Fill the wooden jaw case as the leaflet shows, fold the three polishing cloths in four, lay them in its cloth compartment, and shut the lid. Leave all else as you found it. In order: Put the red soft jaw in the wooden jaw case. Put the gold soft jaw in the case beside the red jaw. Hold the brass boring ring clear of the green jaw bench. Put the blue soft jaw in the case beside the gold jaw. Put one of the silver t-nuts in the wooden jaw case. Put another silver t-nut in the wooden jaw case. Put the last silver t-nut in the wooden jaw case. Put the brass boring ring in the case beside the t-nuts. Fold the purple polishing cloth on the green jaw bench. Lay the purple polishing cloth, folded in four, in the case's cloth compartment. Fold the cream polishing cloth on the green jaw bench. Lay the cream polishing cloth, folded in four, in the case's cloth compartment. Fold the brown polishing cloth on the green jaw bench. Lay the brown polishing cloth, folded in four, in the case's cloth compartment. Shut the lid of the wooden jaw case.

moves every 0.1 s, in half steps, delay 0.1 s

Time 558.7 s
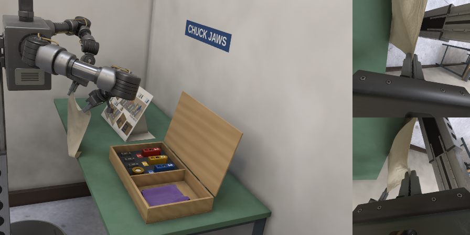C521 R408665666437572528460500408002e465603587 L373669727466585459421451464002e368585805

R539530518497516490500 L540536520507500485500
R539528518498514493500 L540532520507500488500
R541526519498512493500 L543530520507500488500
R543522520498510496500 L545526520506500489500
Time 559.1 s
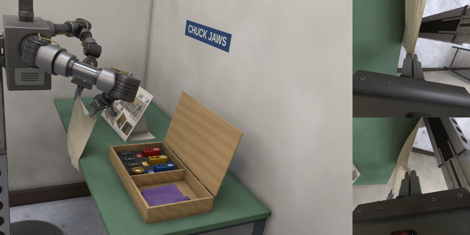C521 R416671669444576532451500413002e464605587 L381676731474589463417460461002e369588805

R544520521498508496500 L545524520506500489500
R544520521498508496500 L546522522504500491500
R543520520498508496500 L546520522504500491500
R543520520498508496500 L546520522504500491500e510502493
